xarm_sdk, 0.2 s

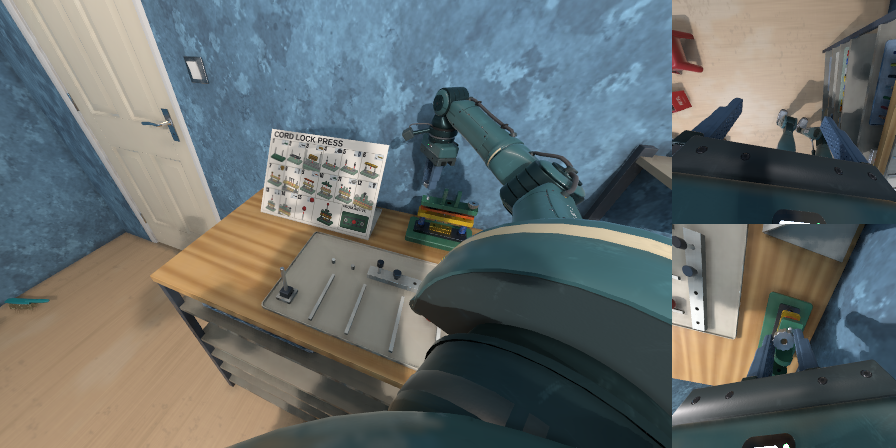R 379 -674 1019, 0 0 -100, 82 -57 0, 27. L 365 300 1076, 17 3 -98, 17 -99 0, 110. Base. Head -42 38. Camera 93 -58 1357, 58 -53 -62, -67 -74 0
right.set_servo_cartesian([379.2, -674.3, 1019.4, 180.0, -0.2, 55.1])
right.set_gripper_position(212)
left.set_servo_cartesian([364.8, 300.5, 1076.4, -179.9, -10.0, 9.7])
left.set_gripper_position(846)
base.move(0.0, 0.0, 0.0)
head.move(-42.0, 38.1)

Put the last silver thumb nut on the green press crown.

right.set_servo_cartesian([380.6, -687.6, 1019.4, 179.9, 0.3, 55.3])
right.set_gripper_position(0)
left.set_servo_cartesian([364.8, 300.6, 1076.4, -179.9, -9.9, 9.7])
base.move(0.0, 0.1, 0.0)
head.move(-41.9, 38.1)
